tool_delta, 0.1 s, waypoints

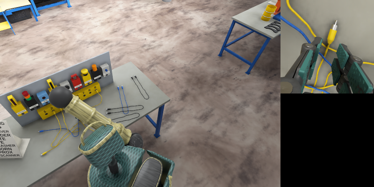R -518 1369 889, 0 100 0, 80 0 -60, 30. Base. Camera 1433, 1 76 65, 100 -1 0

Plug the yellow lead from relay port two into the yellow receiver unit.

R522502528500500498492 B500500500
